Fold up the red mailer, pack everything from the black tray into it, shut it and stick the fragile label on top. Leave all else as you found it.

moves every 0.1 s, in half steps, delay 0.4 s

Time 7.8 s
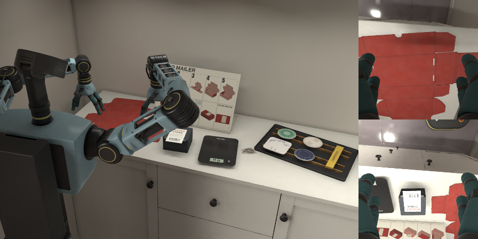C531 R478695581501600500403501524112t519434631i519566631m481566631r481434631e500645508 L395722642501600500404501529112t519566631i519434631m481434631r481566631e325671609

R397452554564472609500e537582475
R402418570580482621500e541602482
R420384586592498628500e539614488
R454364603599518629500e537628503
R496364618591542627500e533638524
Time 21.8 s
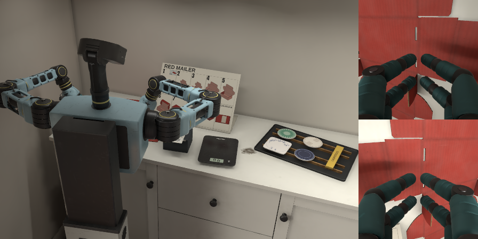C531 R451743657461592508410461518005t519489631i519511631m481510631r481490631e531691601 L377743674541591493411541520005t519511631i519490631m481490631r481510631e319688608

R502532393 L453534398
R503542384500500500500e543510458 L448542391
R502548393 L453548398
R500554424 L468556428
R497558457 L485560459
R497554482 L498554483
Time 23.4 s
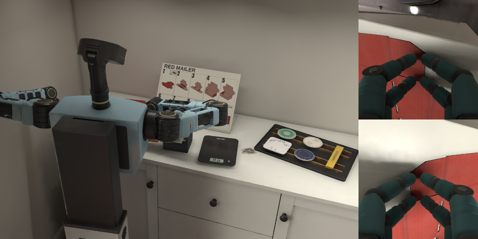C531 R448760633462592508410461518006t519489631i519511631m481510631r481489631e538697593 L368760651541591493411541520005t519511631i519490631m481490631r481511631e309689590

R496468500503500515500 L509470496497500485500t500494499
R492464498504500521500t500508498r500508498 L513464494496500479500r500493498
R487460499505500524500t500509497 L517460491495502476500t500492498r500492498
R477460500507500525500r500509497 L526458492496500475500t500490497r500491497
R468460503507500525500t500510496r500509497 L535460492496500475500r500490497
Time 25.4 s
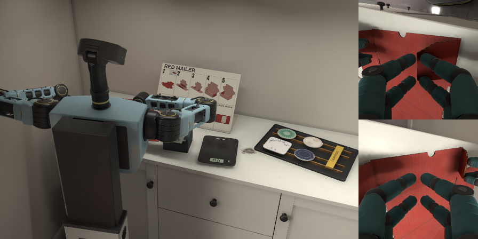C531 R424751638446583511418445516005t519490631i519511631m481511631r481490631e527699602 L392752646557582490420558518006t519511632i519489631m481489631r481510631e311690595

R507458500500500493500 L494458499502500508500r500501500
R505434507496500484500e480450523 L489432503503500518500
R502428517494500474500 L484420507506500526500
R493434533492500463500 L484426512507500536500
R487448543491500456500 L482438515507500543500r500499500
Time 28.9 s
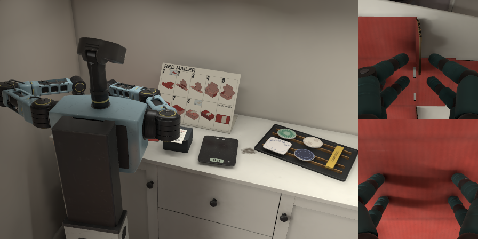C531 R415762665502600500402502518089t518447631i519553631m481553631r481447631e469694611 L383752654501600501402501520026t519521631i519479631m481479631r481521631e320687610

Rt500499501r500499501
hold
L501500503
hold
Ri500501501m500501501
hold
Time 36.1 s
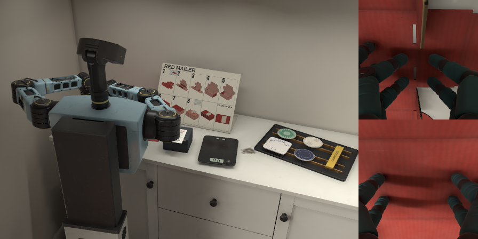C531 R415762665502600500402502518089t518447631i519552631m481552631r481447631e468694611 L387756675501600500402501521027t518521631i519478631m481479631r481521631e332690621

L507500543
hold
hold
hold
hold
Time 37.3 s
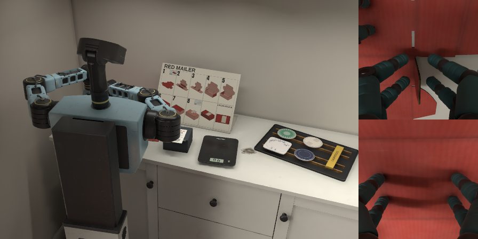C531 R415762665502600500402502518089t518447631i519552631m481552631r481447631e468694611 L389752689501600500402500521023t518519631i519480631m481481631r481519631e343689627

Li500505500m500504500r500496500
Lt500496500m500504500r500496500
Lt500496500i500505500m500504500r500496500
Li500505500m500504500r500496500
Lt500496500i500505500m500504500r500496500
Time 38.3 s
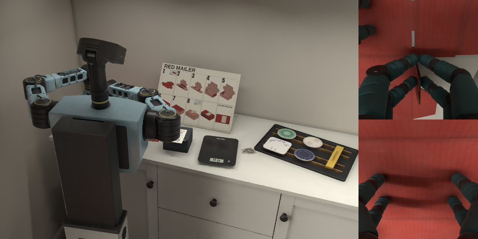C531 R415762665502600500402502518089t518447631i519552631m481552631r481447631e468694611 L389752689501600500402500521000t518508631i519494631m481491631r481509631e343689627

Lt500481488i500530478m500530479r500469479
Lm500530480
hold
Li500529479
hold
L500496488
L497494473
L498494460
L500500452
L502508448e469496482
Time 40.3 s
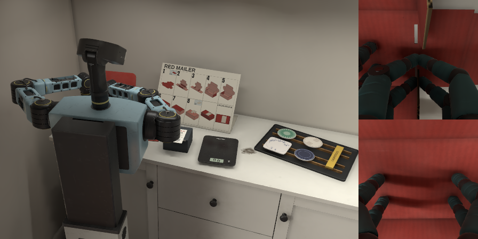C531 R415762665502600500402502518089t518448631i519552631m481553631r481448631e468694611 L388757673501600502402500521000t518505629i519496630m481494630r481506630e332690620

hold
L502510501t500501500i500512492
Lt500513501i500495499
hold
Lt500512501i500494500
Li500492501
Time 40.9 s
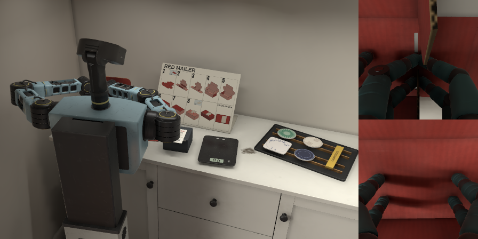C531 R415762665502600500402502518089t518448631i519552631m481553631r481448631e468694611 L387760671501600502402500521000t518506629i519496630m481494630r481506630e331692620

Li500492501
Li500491501
hold
hold
hold
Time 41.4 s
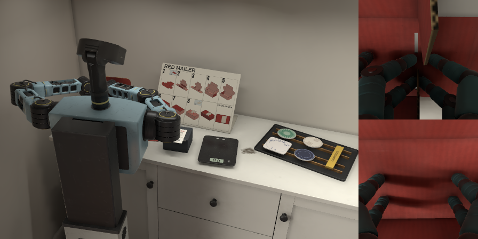C531 R415762665502600500402502518089t518448631i519552631m481553631r481448631e468694611 L387760671501600502402500521016t518521631i519489630m481494630r481506630e331692620

R505502499
R506476494
R504442477
R498408455m500499500
R490400422t500499499i500501500m500501499r500499500e563446518
R480408398e555448513
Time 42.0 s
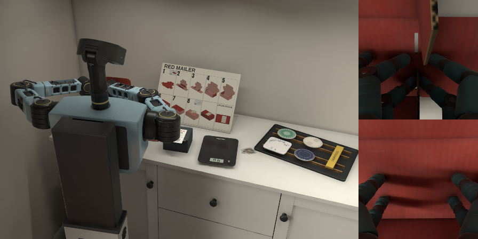C531 R415762665502600500402502519089t518448631i519553631m481553631r481448631e468694611 L387761671501600502402500521024t518522631i519482630m481494630r481506630e331692620

R472428377m500501500e539458509
R465450364e526470503
R459482359e506486501
R457516362
R461558387
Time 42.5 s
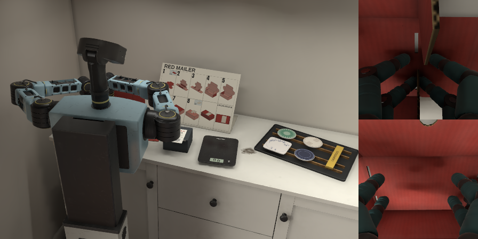C531 R413747655502600501402501518089t518447631i519552631m481552631r481447631e479687614 L387761672501600501402500521025t518522631i519481630m481494630r481506630e331691619

R471586423
R485586470
R498564511
R508522535
R513488545
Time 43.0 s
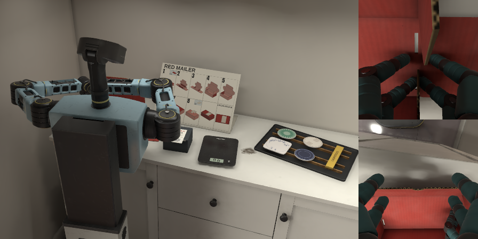C531 R405745630502600501402502518090t518447631i519553631m481553631r481447631e481684615 L387761672501600501402501521025t518522631i519481630m481494630r481506630e331691620

R514466552
R514460556
R512464560
R511474557e491482499
R508484542
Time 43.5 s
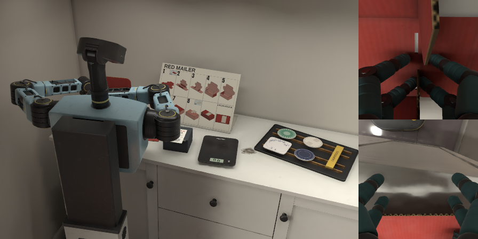C531 R404755630502600500402502518090t518447631i519553631m481553631r481447631e479690614 L387761672501600501402500521025t518522631i519481630m481494630r481506630e331691620

hold
R502496508m500501499
Rm500502499
hold
hold
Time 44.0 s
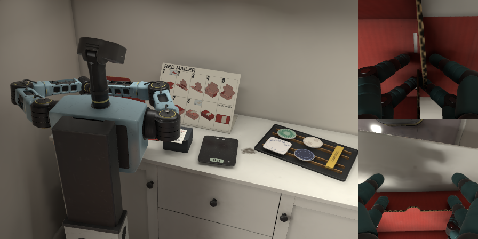C531 R406749641502600500402502518090t518447631i519553631m481552631r481447631e478686614 L388761672501600502402501521025t518522631i519481630m481494630r481506630e331691620

Lt500488500i500509498
Lt500485497i500512495
Lt500484496i500512495
Rm500503499 Lt500485495i500512495
Lt500486495i500510495
Rm500503500 Lt500486494i500511494
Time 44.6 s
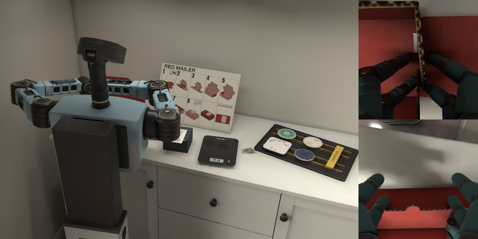C531 R406749642502600500402502518090t518447631i519553631m481552631r481447631e478686614 L388761672501600502402501521020t518519631i519483630m481494630r481506630e331691620

Lt501484492
hold
hold
hold
Rt500507500i500494500m500496500r500506500
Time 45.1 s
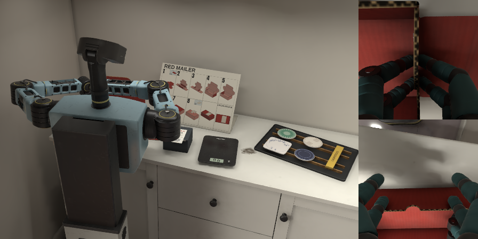C531 R406749642502600500402502518090t518447631i519553631m481553631r481447631e478686614 L388761672501600502402501521000t518504629i519490627m481494630r481506630e331691620

Rt500513500i500488500m500489500r500512500
Rt500513500i500488500m500489500r500512500
Rt500513500i500488500m500489500r500511500
Rt500513500i500488500m500489500r500512500
Rt500512500i500488500m500489500r500512500
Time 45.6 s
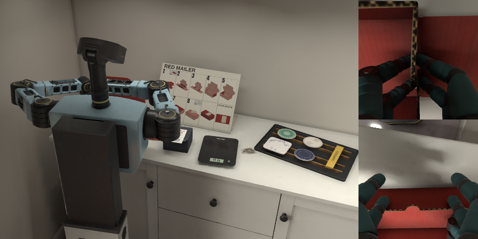C531 R406749642502600500402502518083t518451631i519550631m481551631r481450631e478686614 L388761672501600502402501521000t519502628i519488628m481494630r481506630e331691620

Rt500512500i500488500m500489500r500512500
Rt500512500i500488500m500488500r500512500
Rt500512500i500488500m500488500r500512500
Rt500512500i500488500m500487500r500513500
Rt500505500i500488500m500487499r500513500
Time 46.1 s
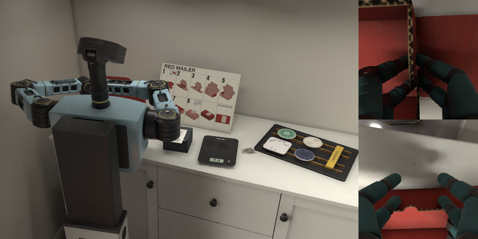C531 R406749642502600500402502518044t518471631i519532631m481536631r481468631e478686614 L388761672501600501402501521000t519502628i519488627m481494630r481506630e331691620

Rt500505500i500495500m500486500r500506500
Ri500495500m500494500r500506500
Ri500497500m500494500
Rt500502499i500495498m500496498r500506498
Rt501500500i500498500m500496499r500501499
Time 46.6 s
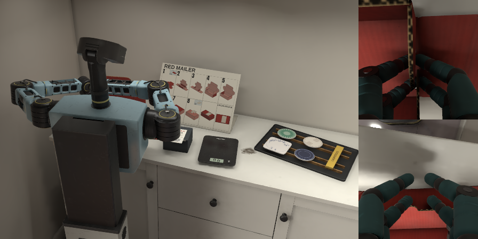C531 R406749642502600500402502518012t518487631i519515631m481519631r481486632e478686614 L388761672501600501402501521000t519502628i519488627m481494630r481506630e331691620

R502496497t500499500
R501484482500498500500t500499501
R508468466
R535452451501496505500
R568446447501496510500
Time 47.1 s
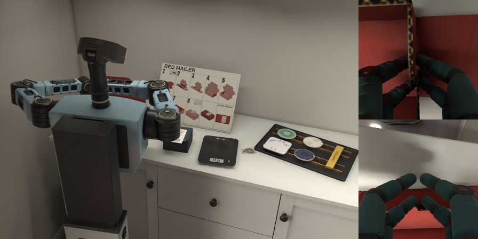C531 R406749642502600500402502518004t519490631i519510631m481511631r481491630e478686614 L388761672501600501402501521000t519502628i519488627m481494630r481506630e331691620

R588454456501498514500
R593466471501498514500 L499510497499498502500
R591480483501500514500 L499510497
R588488491499500513500e607498479
R585490496499500513500e603504474 L501510498
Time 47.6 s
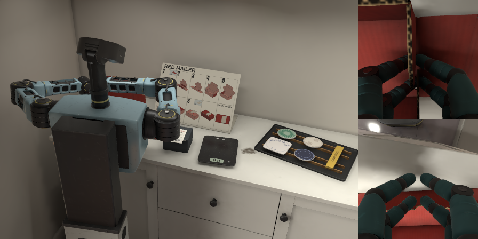C531 R412741635499600501401498516005t519489631i519510631m481510631r481490631e486683615 L387761672501600501402501521000t519501628i519488627m481494630r481506630e331691620

R586490499500500512500e600506468
R587490502502500513500e599510460 L501510498498498499500
R587492502502500513500e594510457
R585494510500500512500e586508455
R579494520500500512500
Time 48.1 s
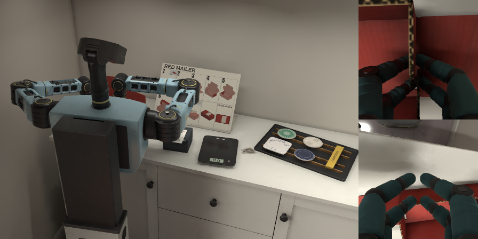C531 R429737632488599503402488516005t519489631i519510631m481510631r481490631e509683612 L388761672501600502402500520000t519502628i519488627m481494630r481506630e331691620

R574496527500500512500
R573496533501500510500 L498508499
R568498542502500508500
R563500551500500507500
R556500558500500507500 L500508500499498502500
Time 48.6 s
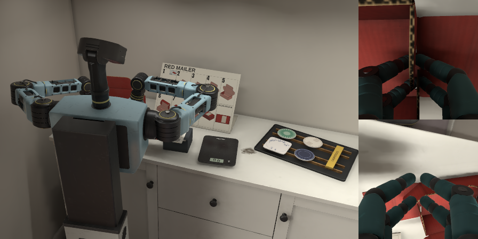C531 R443736633480598504403480516005t519489631i519510631m481510631r481490631e528684604 L388761672501600502402501519000t519502628i519488627m481494630r481506630e331691619

R554502562500500507500
R553502563501500505500 L501510498
R554502562501500505500 L499512497
R554500562501500505500 L499514497
R557502565503500506500e501502498
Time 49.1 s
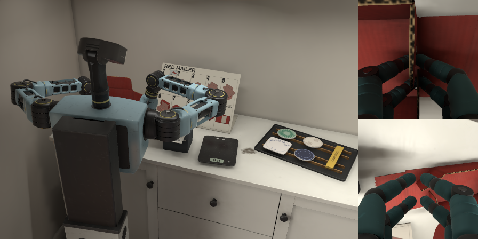C531 R458735643473596504405473515005t519489631i519510631m481510631r481490631e536687597 L388761672501600502402501519000t519502628i519488627m481494630r481506630e331691619

R567508576502502508500e500502500 L498516499
R575520585503502511500 L498518499
R568548574503502511500
R548572553504500509500
R528584528503500506500
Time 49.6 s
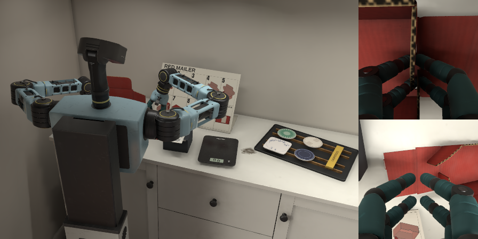C531 R468735655469595505406468515005t519489631i519510631m481510631r481490631e537688595 L388761672501600502402500518000t519501628i519488627m481494630r481506630e331691619

R515576511502500504500
R506552501
R503528499
hold
hold
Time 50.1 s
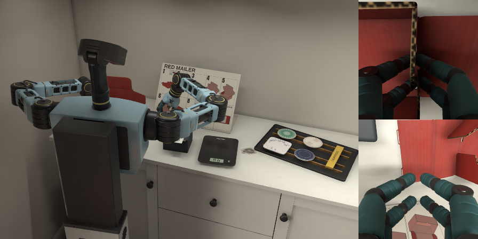C531 R479746667462592506409462515005t519489631i519510631m481510631r481490631e536693596 L388761672501600502402500518000t519501628i519488627m481494630r481506630e331692619

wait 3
R497500501
R495502504
hold
R495502504
hold
hold
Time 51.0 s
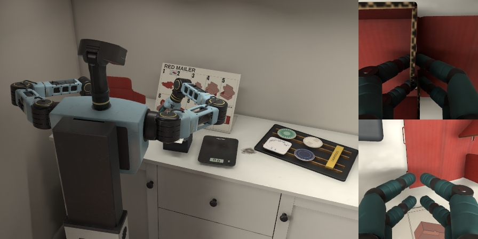C531 R480751666462592506409461515005t519489631i519510631m481510631r481490631e537696595 L388761672501600502402500518000t519501628i519488627m481494630r481506630e331692619

hold
R496492502501492498500t500494500i500506500m500506501r500494501
R494482503504482498500t500483500i500518500m500518501r500482501
R489470503506470494500t500475500i500527500m500527501r500473501
R487462502508462491500t500480500m500522500r500478500
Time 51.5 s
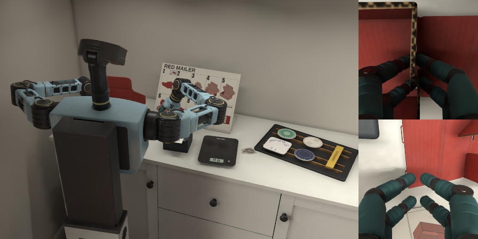C531 R479751667462592506409461515005t519489631i519510631m481510631r481490631e536696596 L388761672501600502402500518000t519501628i519488627m481494630r481506630e331692619

R483458497507456488500t500489499r500487499
R482460492509452489500
R480470483509452489500
R475478476509450489500t500499500
R471488470507452488500
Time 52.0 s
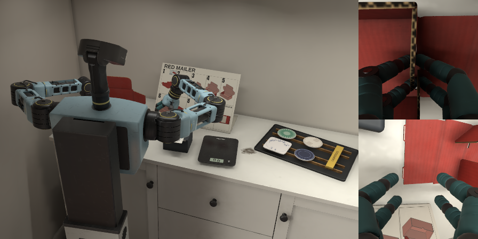C531 R478747667464593503407464499054t519464632i519535632m481534632r481465632e534694598 L388761672501600502402500518000t519501628i519488627m481494630r481506630e331692619

R468494463507452488500
R468498460507452488500e495488504
R467500458509452489500
R467498458509450489500
R468498456509450489500
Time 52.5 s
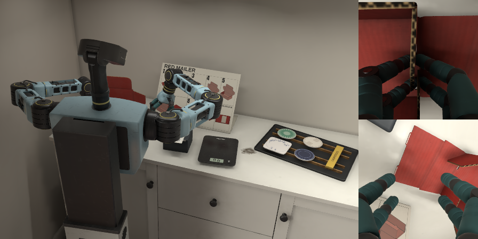C531 R474742662471596498410473466060t519462631i519538631m481538632r481462631e532691600 L388761672501600502402500518000t519501628i519488627m481494630r481506630e331692619

R470498457507450488500
R471498455507452488500
R470498457507452488500
R468496456507452488500
R467496458507452488500
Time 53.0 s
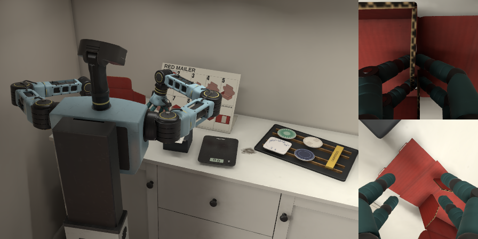C531 R469741655479598496423481439060t519462631i519538631m481538631r481462631e531690601 L388761672501600502402500518000t519501628i519488627m481494630r481506630e331692619

R468496456509452489500e488486509
R468496456509452489500
R470498457509452489500
R472502461507452488500
R474510464506454490500
